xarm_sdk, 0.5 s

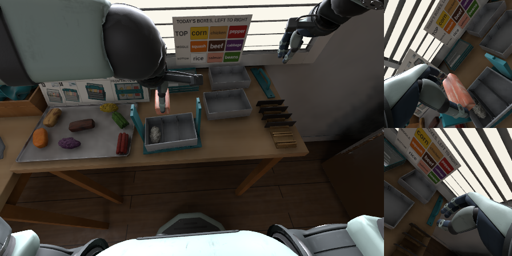R 541 -303 236, 0 0 -100, 99 -11 0, 13, tips 13 27 104, 20 52 105, 5 52 106, -8 34 55. L 445 53 196, -1 6 -100, -100 -6 1, 54, tips 13 6 104, 13 -82 106, 5 -38 53, -8 -36 47. Base. Head -4 55. Camera 125 -7 502, 57 -4 -82, -7 -100 0
right.set_servo_cartesian([541.3, -303.2, 236.0, 179.9, 0.0, 84.0])
right.set_gripper_position(134)
right.move_thumb(12.6, 26.6, 104.4)
right.move_index(19.5, 51.5, 105.1)
right.move_middle(5.3, 52.2, 105.8)
right.move_ring(-8.1, 34.0, 55.5)
left.set_servo_cartesian([444.8, 52.6, 196.0, 179.7, 3.2, -86.7])
left.set_gripper_position(567)
left.move_thumb(12.6, 6.5, 103.9)
left.move_index(12.6, -82.1, 105.9)
left.move_middle(5.3, -37.7, 53.0)
left.move_ring(-8.4, -36.0, 47.1)
base.move(0.0, 0.0, 0.0)
head.move(-3.7, 55.3)

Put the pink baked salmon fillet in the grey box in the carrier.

right.set_servo_cartesian([541.4, -302.2, 236.2, 179.9, 0.1, 84.0])
right.set_gripper_position(135)
right.move_thumb(12.3, 25.9, 104.4)
right.move_index(19.5, 51.3, 105.9)
right.move_ring(-8.2, 34.0, 55.6)
left.set_servo_cartesian([444.6, 49.4, 94.8, 179.6, 3.2, -85.6])
left.set_gripper_position(406)
left.move_thumb(12.9, -10.2, 105.8)
left.move_index(12.8, -71.6, 107.2)
left.move_middle(5.3, -37.7, 52.9)
left.move_ring(-8.4, -36.1, 47.0)
base.move(0.0, 0.3, 0.0)
